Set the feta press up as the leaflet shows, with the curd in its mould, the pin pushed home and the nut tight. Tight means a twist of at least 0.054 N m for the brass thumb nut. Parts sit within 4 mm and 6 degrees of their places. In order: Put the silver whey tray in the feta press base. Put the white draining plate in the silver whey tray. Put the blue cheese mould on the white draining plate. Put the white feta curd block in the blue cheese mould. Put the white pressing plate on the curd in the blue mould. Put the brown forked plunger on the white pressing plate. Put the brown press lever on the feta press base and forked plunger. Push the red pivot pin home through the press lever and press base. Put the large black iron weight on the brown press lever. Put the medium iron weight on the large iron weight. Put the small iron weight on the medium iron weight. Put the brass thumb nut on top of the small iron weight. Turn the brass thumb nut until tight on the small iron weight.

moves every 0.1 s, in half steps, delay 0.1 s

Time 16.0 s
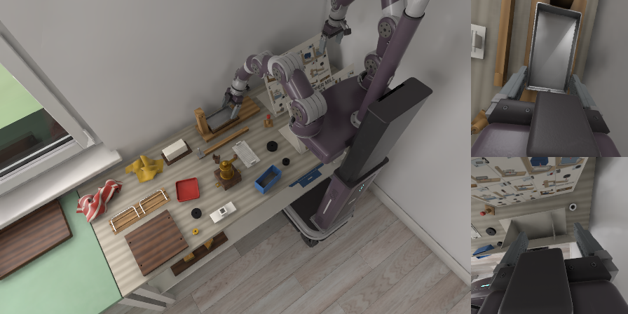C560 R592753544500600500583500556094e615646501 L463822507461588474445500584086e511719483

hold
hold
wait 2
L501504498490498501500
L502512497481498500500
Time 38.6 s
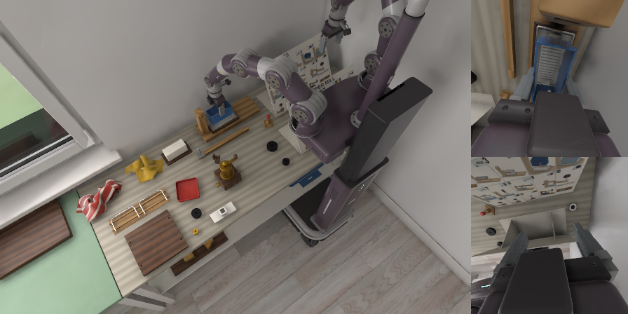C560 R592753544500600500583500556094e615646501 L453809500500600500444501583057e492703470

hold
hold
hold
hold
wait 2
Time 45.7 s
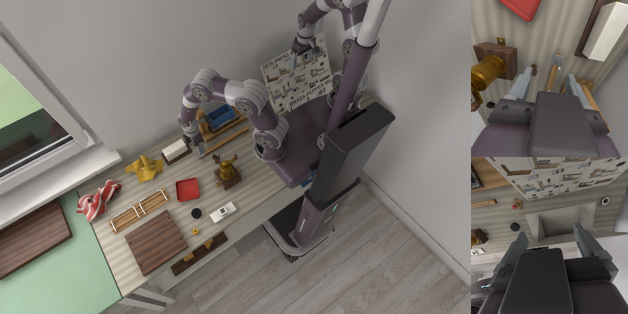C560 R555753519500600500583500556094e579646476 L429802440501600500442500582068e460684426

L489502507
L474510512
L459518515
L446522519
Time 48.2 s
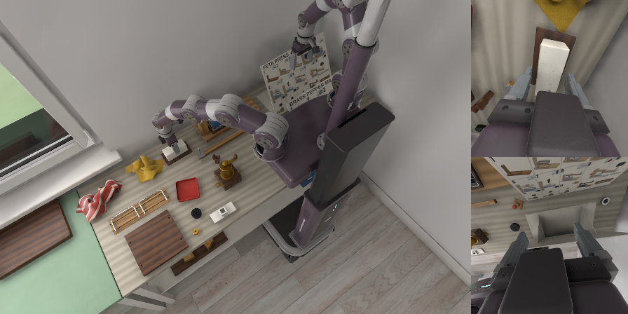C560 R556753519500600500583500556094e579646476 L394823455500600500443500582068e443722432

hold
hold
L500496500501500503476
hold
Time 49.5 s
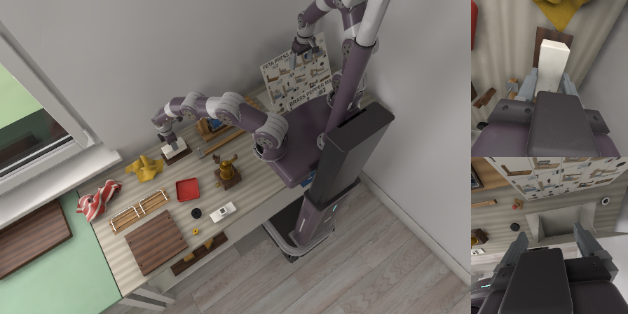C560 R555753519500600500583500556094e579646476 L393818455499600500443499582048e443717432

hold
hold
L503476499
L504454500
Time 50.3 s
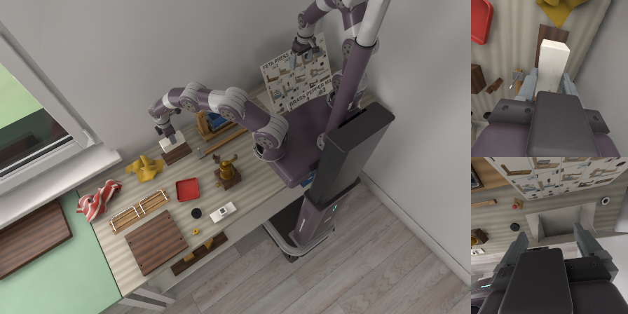C560 R556753519500600500583500556094e579646476 L396800456499600500442499582048e447701432

L537404513
L548410517498502499500
L558416523
L565424527
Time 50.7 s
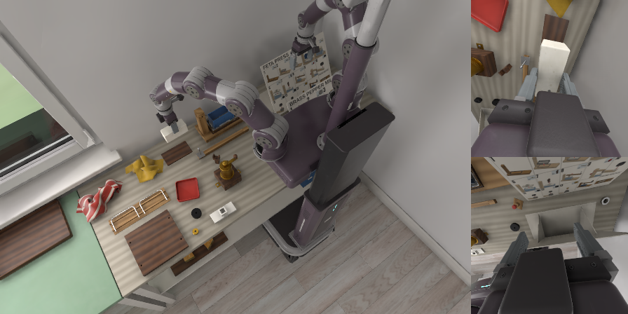C560 R556753519500600500583500556094e579646476 L403783459499600500443499582048e453687432

L574430535
L581436539
L584446546
L587458552501502498500
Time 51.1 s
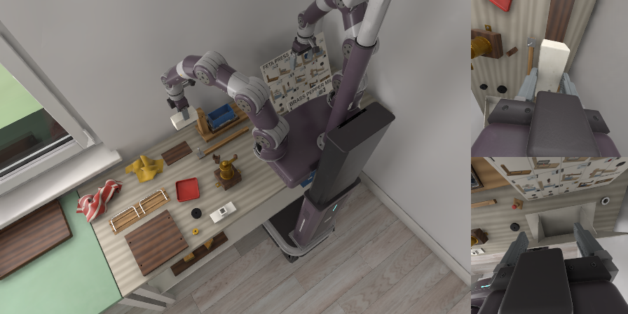C560 R556753519500600500583500556094e579646476 L419770467499600500443499582048e465674434

L586472559
L585482565
L583496568
L577508570
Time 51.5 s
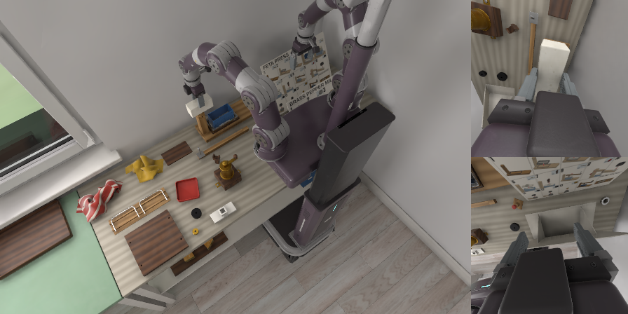C560 R556753519500600500583500556094e579646476 L437765480499600500444500583048e476668438

L568518566
L556528559
L539540547
L527552537500502500500
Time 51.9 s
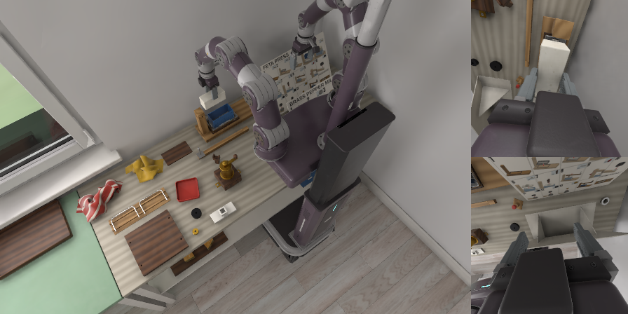C560 R556753519500600500583500556094e579646476 L451772495499600499444500583048e482673449

L516568528
L510580522
L509580512
L508570507
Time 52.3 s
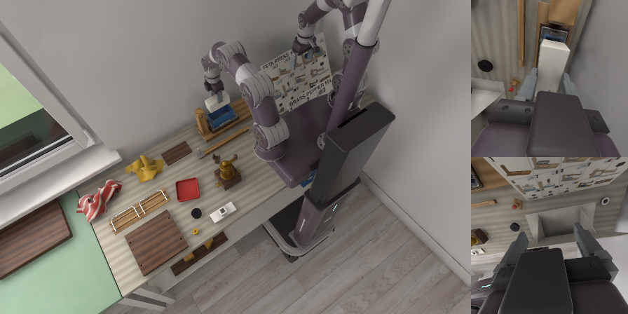C560 R556753519500600500583500556094e579646476 L454789500499600499444501583048e480684456

L505554503
L503538499
L501518498
L499504497
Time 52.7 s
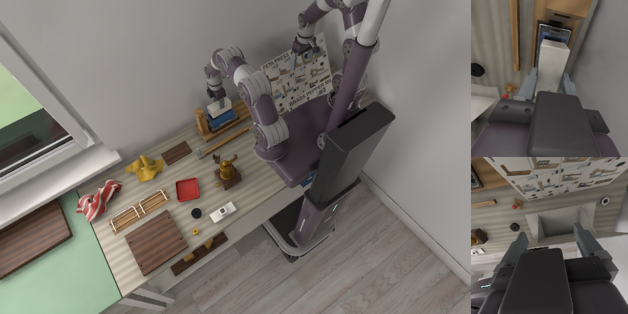C560 R556753519500600500583500556094e579646476 L454798501499600499444500583048e479690459

hold
hold
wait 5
L499502497501502498500
L499506497
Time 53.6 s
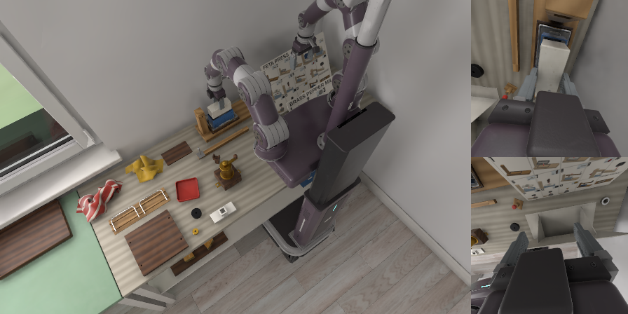C560 R556753519500600500583500556094e579646476 L454799501500600500445500584048e479691459

L499506497
L499504497
L502506497
L502506497
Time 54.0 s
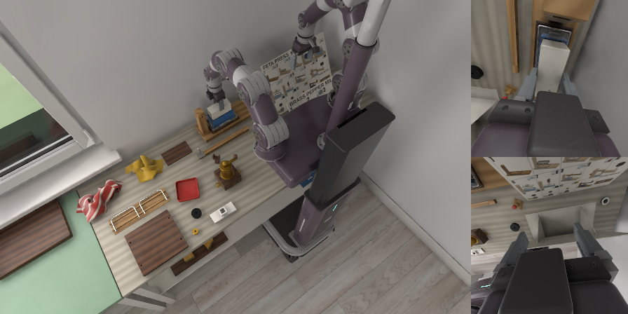C560 R556753519500600500583500556094e579646476 L453800500500600500445500584048e478692459

L501504498
hold
hold
hold
hold
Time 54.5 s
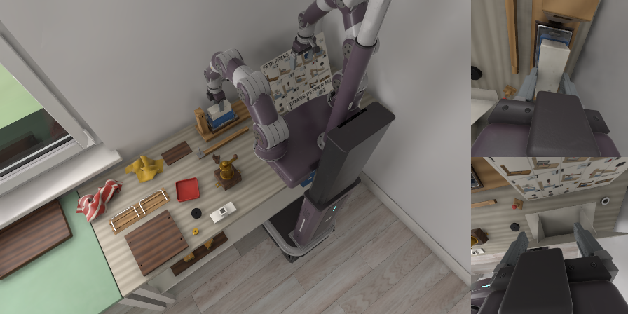C560 R556753519500600500583500556094e579646476 L454802500500600500445500584048e478693460

L501512498502500501500
L500528500
L500536500
L500534500
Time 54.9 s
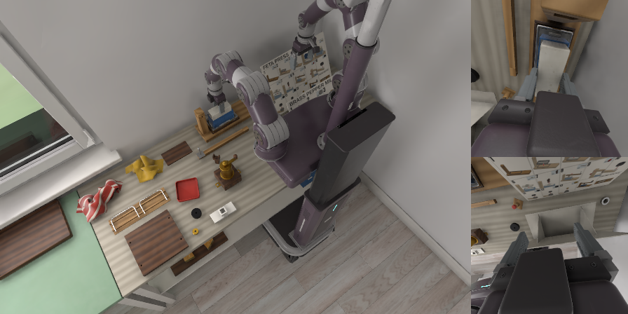C560 R556753519500600500583500556094e579646476 L453806501500600500445500584048e477696460

L502524497
L502510497
hold
L502498497499498502515
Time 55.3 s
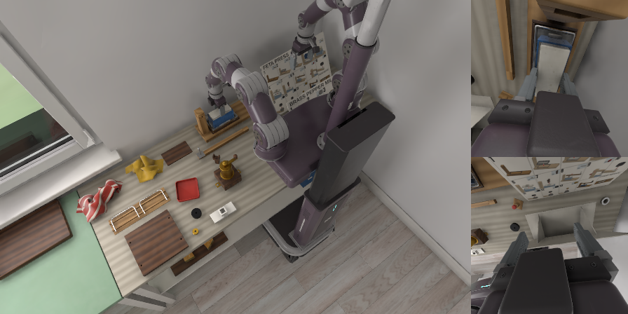C560 R556753519500600500583500556094e579646476 L453811500500600500445500584048e477700462

L501498498499498502514
L501498498500500500500
hold
L501496498
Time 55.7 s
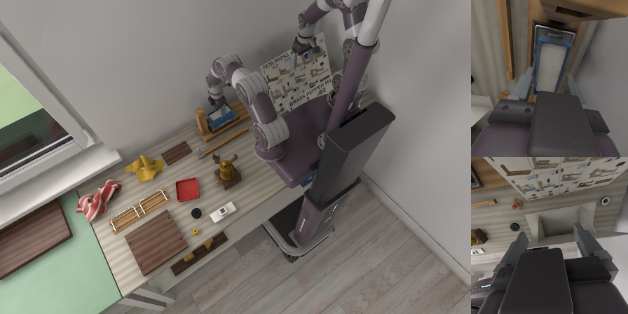C560 R556753519500600500583500556094e579646476 L454811501499600500445500583062e477700462

L502480497
L501462491500502500500
L499464467500510500500
L498476438500520500500
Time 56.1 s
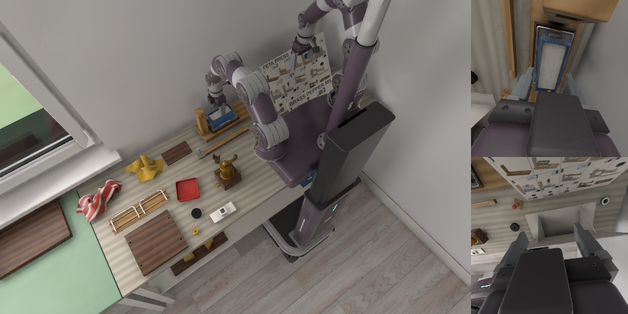C560 R556753519500600500583500556094e579646476 L453806499499600500446499584062e477697461

L498486415500526500500
L496492402500530500500
L493494395498534499500e487470448
L489494393498534499503e486474445
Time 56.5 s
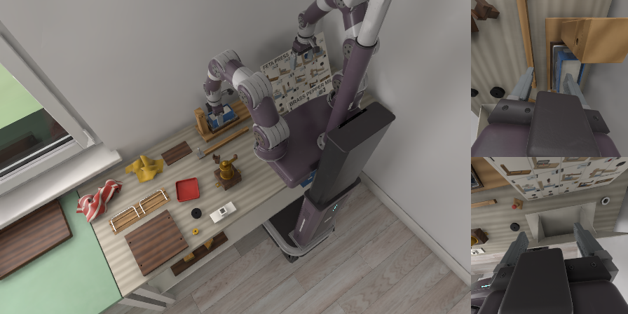C560 R556753519500600500583500556094e579646476 L452804478499600501468499595062e475686449

L489496393497534501500e485478444
L488498392497534501494
L483502392497534501500
L479504392498534499500
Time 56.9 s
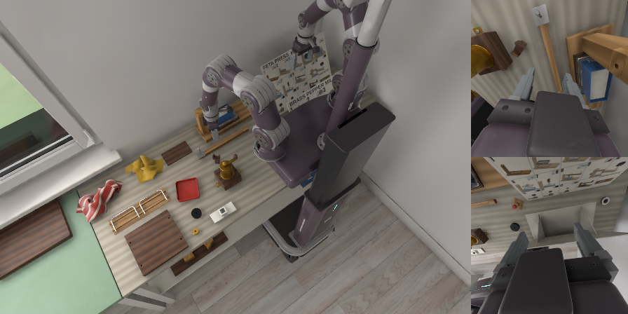C560 R556753519500600500583500556094e579646476 L450803458499600501490499599058e472683439

L476502392498534499500
L475502394497532501496
L468504397497532501500
L466506398497534501500
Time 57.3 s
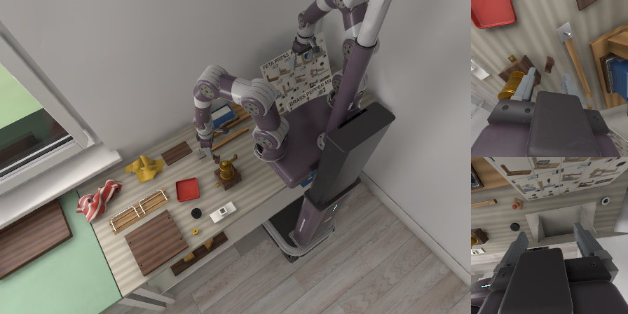C560 R556753519500600500583500556094e579646477 L443804433500600502518499598054e464681422

L469506400497532501500
L475506401497532501497
L488510404497530501500
L500516407497530501500
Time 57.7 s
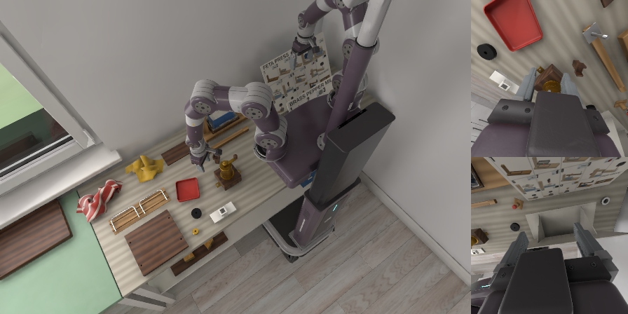C560 R556753519500600500583500556094e579646477 L438806414500600501539499592051e460682411

L514522406499530502500
L529526405499532502500
L541530408497532501500
L551534411497532501503
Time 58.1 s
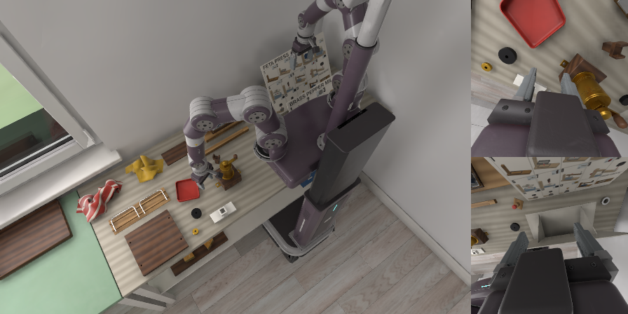C560 R556753519500600500583500556094e579646477 L443812392500600502561499579051e460687394

L554536414497534501500
Re500498500 L555536416497532501500e527534435
Re500496500 L549538429497528501496e528536442
Re500496500 L541538443497524501500e523536453
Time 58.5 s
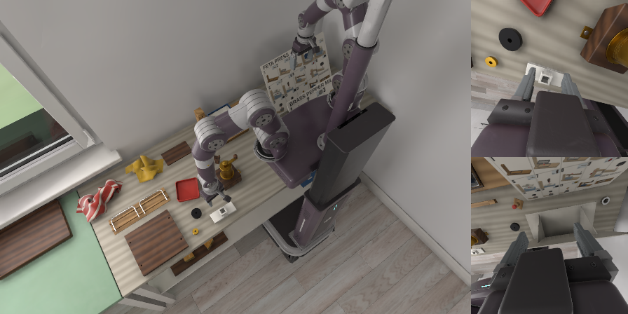C560 R556753519500600500583500556094e579646477 L453820375500600501578499562053e466694380

Re500496500 L530534462499520502500e515534467
L519530476499514502500
L511518490
L507506497498502499500
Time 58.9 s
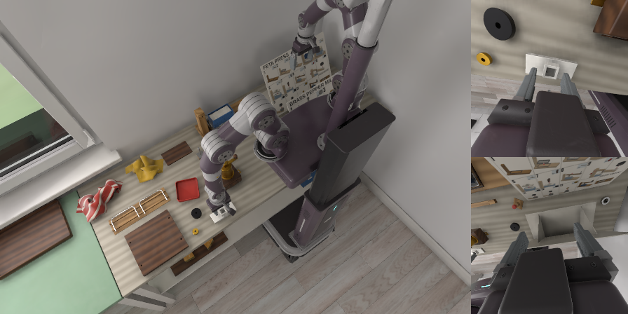C560 R556753519500600500583500556094e579645477 L457826369500600501584500554050e469699376

hold
hold
hold
hold
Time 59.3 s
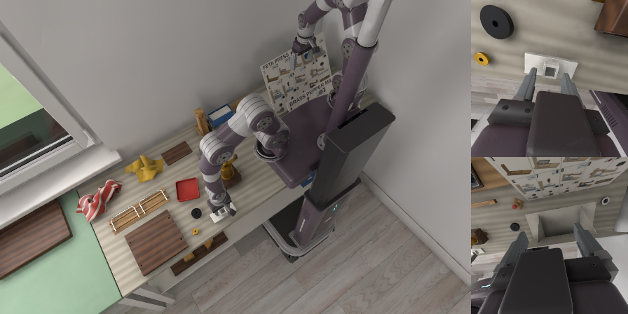C560 R556753519500600500583500556094e578645477 L457826369500600500584500554050e468700375

hold
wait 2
L501498503
hold
L502500501
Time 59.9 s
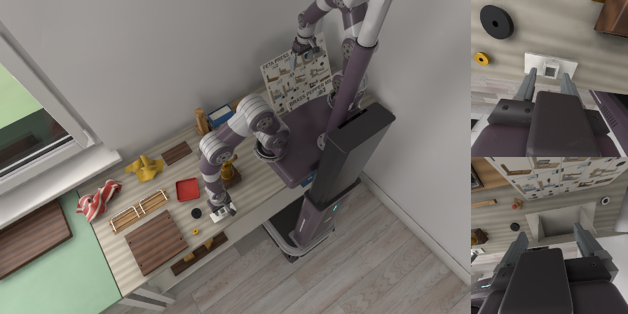C560 R556753519500600500583500556094e578645477 L457826369500600500584500554050e467700375

hold
hold
L503520502
Re500498500 L504540505e503542502
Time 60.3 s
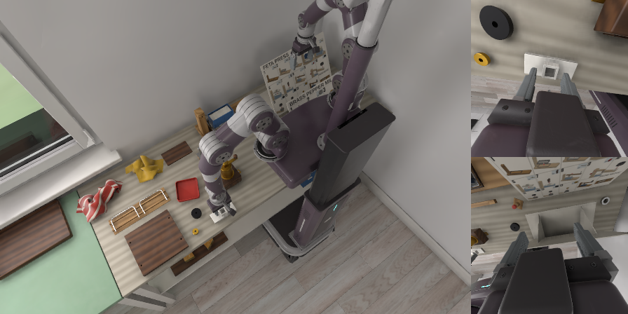C560 R556753519500600500583500556094e578645477 L457827369500600500584500554050e467702375

L502536504e505536503
L502518501
L503506499
L503502499
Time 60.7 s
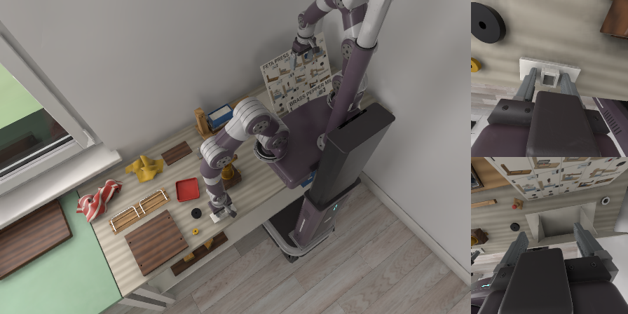C560 R556753519500600500583500556094e579646477 L458833370500600500584500554050e467707375

hold
hold
L500498500499500502470
hold
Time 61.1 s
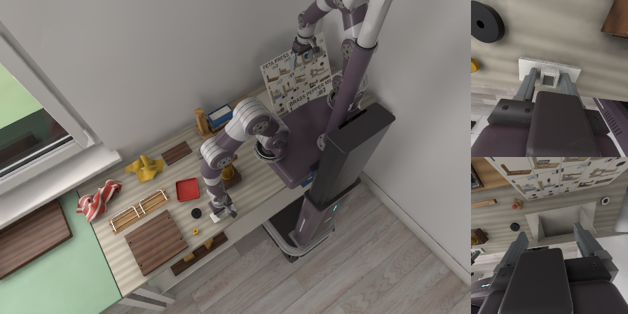C560 R556753519500600500583500556094e579646477 L458834370500600500584500554050e467708375

L502498501
hold
hold
hold
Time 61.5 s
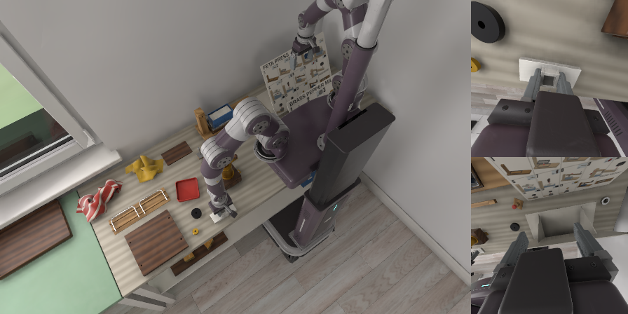C560 R556753519500600500583500556094e579646477 L458834370499600500584501554032e467707375

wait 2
L502494501
L502472501
L503454499
L503464499e503468499
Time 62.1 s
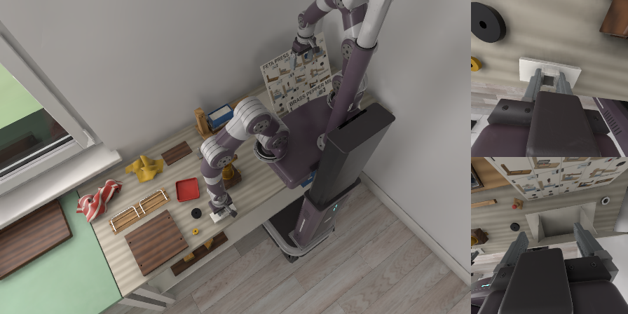C560 R556753519500600500583500556094e579646477 L458830370499600500584501554032e468702376

Re499498502 Le498488496
hold
hold
hold
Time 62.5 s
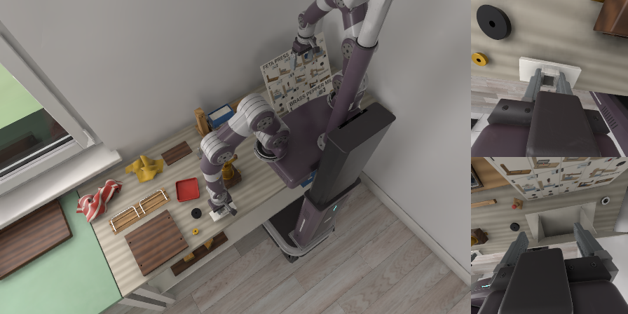C560 R556753519500600500583500556094e578646477 L458827370500600500584500554032e468701375

hold
L503478502
Re499500502 L502456504e505458503
Re499502502 L501434505e509438508
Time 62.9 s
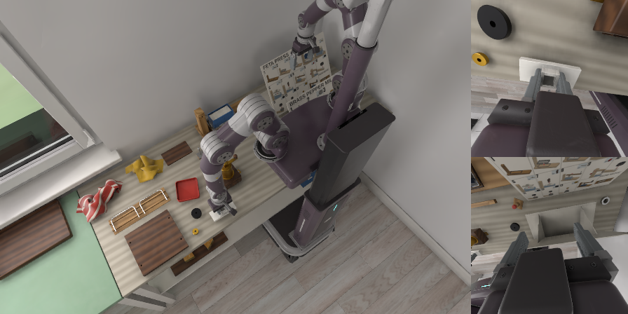C560 R556753519500600500583500556094e579646477 L458826370499600500584501554032e469699376

Re500502500 L502420508e519428516
L501410517
L501404529
L500406542
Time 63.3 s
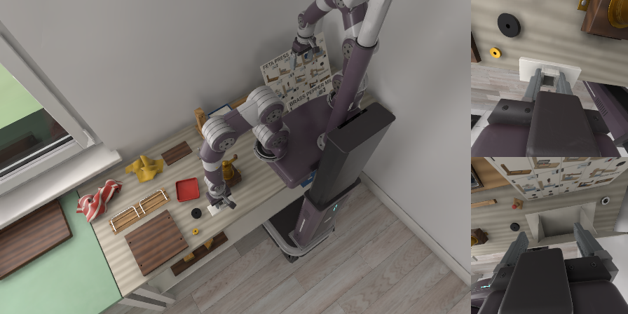C560 R556753519500600500583500556094e578646477 L458809372499600499584501554032e473684380

Re500502500 L500414554e531426549
Re500502500 L502426567e517432545
L503438576
L503450588
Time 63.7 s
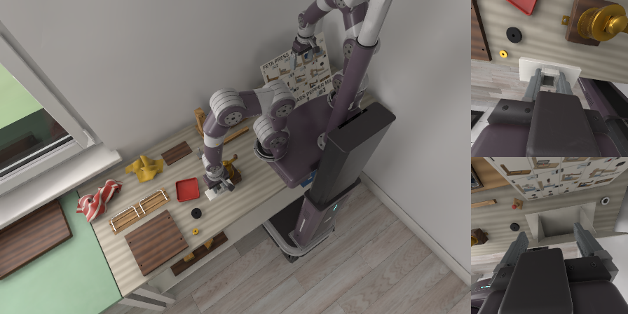C560 R556753519500600500583500556094e579646477 L458791383499600499584502554032e479667390

L506456599
L505462608
L506468611
L508472612505500499500
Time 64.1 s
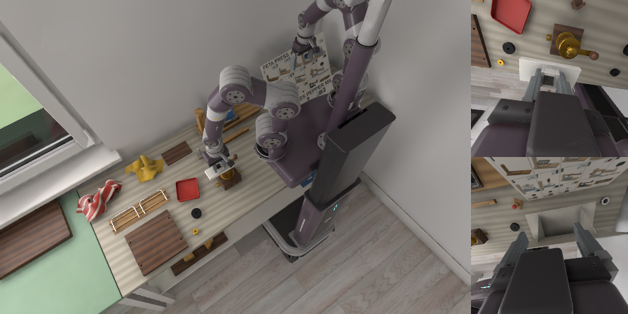C560 R556753519500600500583500556094e579646477 L459781403499600498584502554032e486659403

L509474613
L513478615
L516482617
L519484616
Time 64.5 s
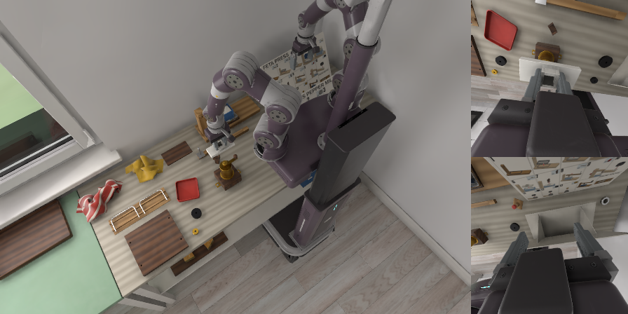C560 R556753519500600500583500556094e579646477 L461776427499600499584501554032e490657413

L517486615504498498500
L514490613
L509496610
L500506612
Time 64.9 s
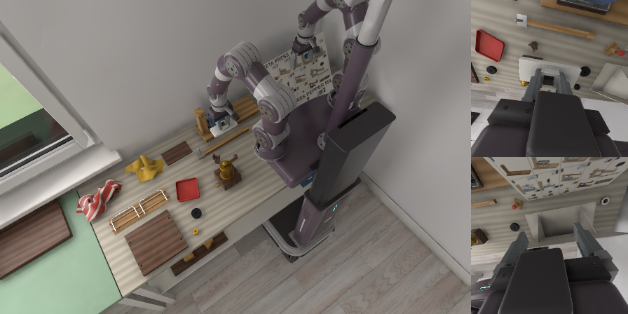C560 R556753519500600500583500556094e579646477 L464773452500600499584501555032e491658424

L491514611
L484524609
L478532603
L476542595
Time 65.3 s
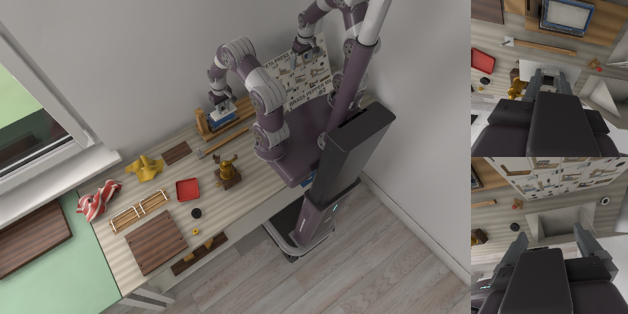C560 R556753519500600500583500556094e579646477 L462776476500600499584500555032e487665439

L475550585
L477562570
L480572556
L489576538
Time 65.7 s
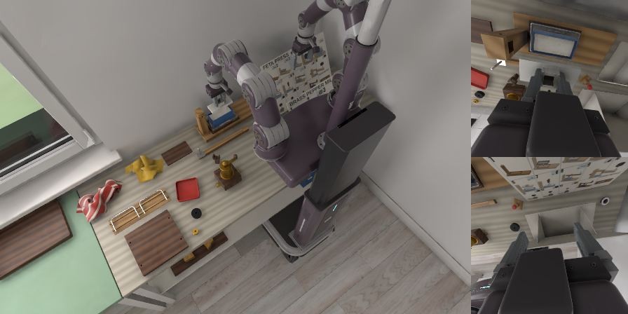C560 R556753519500600500583500556094e579646476 L456789496501600499584500555032e480684456

L496574523
L499560513
L499544506502498501500
L499522502
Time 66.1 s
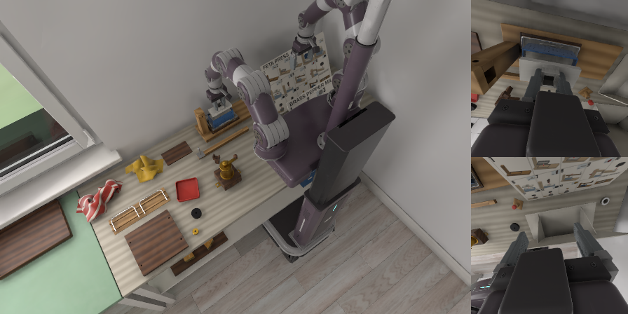C560 R556753519500600500583500556094e579646476 L455803501500600500584500554032e478694460

L500506500
hold
hold
hold
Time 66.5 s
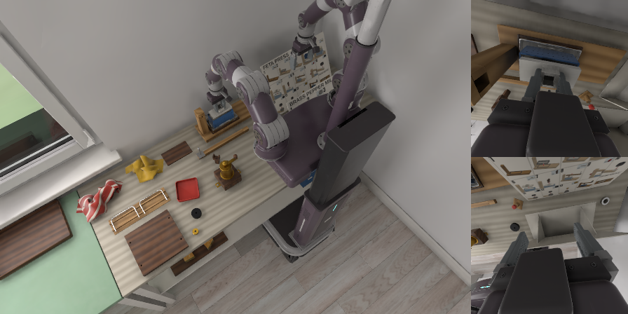C560 R556753519500600500583500556094e579646476 L454806501500600500583500555032e478696461

hold
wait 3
L497500493489500498500
L495502490480500498500
L496504495482500499500
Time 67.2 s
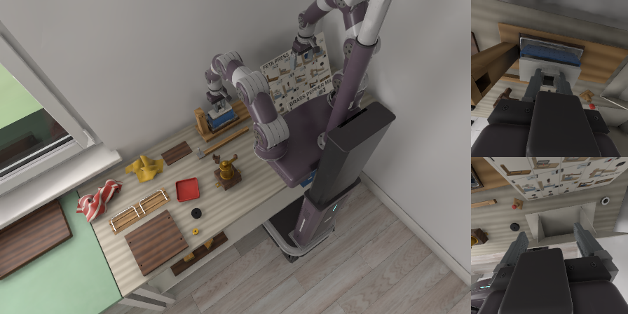C560 R556753519500600500583500556094e579646476 L454806500501600495583502555032e477698462

L500506500488500497500
L502504504494500499500
L503502507
L503504502508500502500
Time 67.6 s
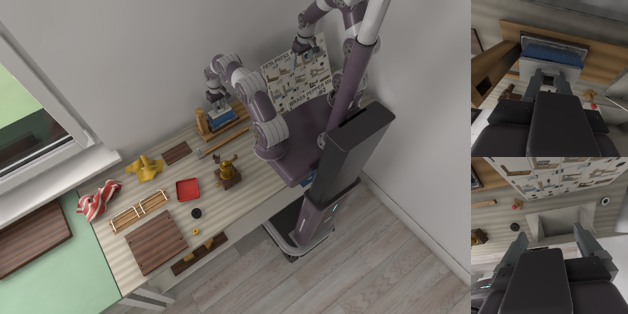C560 R556753519500600500583500556094e579646476 L454808501502599487583505555032e477703465

L503508499515500502500
L501510494517500503500
L500508493517502503500
L499502495
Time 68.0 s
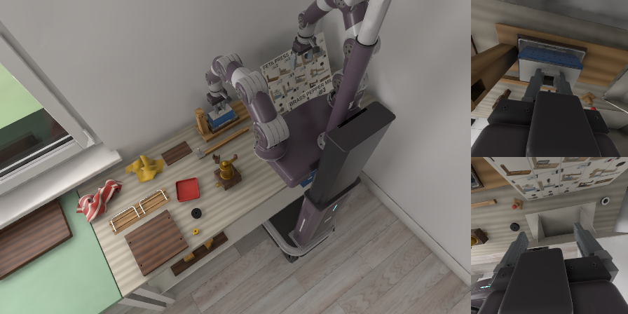C560 R556753519500600500583500556094e579646476 L454810501500600499584501555032e477700462

L500500496502500501500
hold
hold
hold
L502500497500500500515
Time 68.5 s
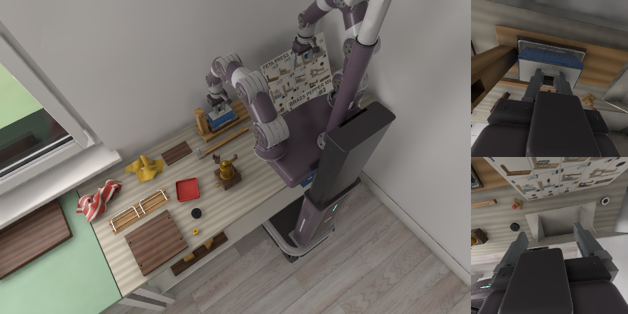C560 R556753519500600500583500556094e579646477 L454810501500600500584500555032e477700462

hold
hold
hold
L498486499
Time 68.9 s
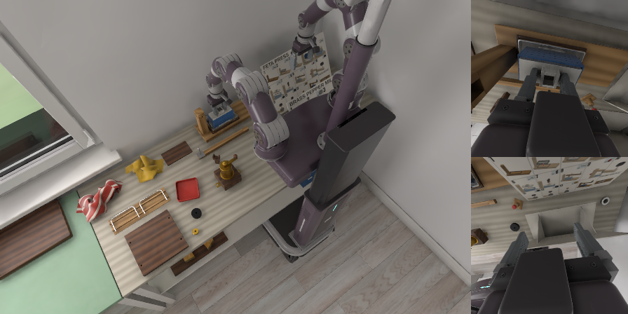C560 R556753519500600500583500556094e579646476 L454811500500600500584500555047e477700462

L498468499
L500458488498504499500
L504460470495512501500
L507470450492520502500
